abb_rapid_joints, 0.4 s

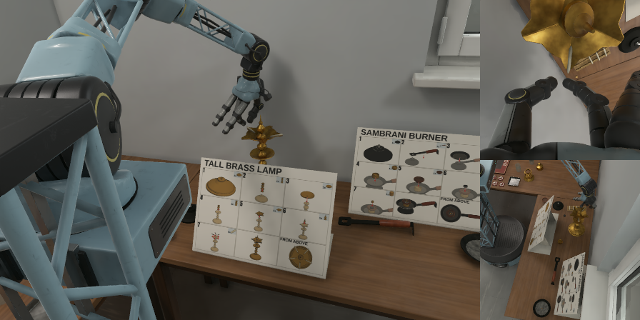R joints -19 71 -47 74 69 59 173, 904 -49 273, 13 17 -98, -79 61 0, 9, tips 0 -17 176, 30 125 157, 0 15 178, -30 125 157. Torso joints 726. Camera -279 -336 805, 83 23 -50, 22 -97 -7
MoveAbsJ [-18.6,70.5,-47.2,74.4,69.1,59.2,172.6], vmax, fine, tool0;
g_MoveTo 8.6;
Set_thumb [0.0,-16.9,176.0];
Set_index [30.3,124.8,156.9];
Set_middle [0.0,15.0,178.0];
Set_ring [-30.3,124.8,157.0];
Set_torso [726.1];

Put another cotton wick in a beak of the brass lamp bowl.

MoveAbsJ [-18.2,70.8,-46.7,74.7,69.5,58.5,171.9], vmax, fine, tool0;
g_MoveTo 8.8;
Set_thumb [0.0,-17.0,176.0];
Set_index [30.3,124.8,157.0];
Set_middle [0.0,15.1,178.0];
Set_ring [-30.3,124.8,157.1];
